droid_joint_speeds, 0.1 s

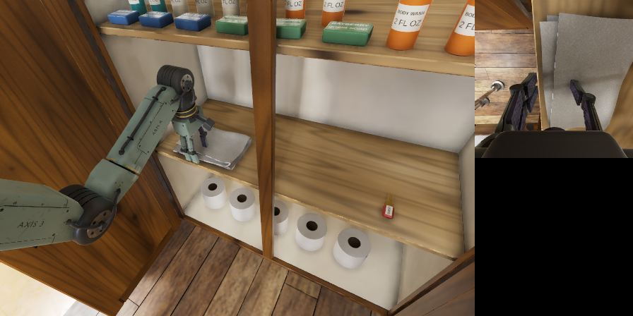R joints 7 25 37 94 -15 -111 -92, 647 -292 36, 3 -2 -100, 71 -70 3, 60. Torso joints 579. Camera 49 -303 563, 69 -13 -71, -28 -95 -10

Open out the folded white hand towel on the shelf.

[-0.01, -0.04, 0.00, -0.02, 0.03, 0.09, 0.02, 0.54, 0.000]
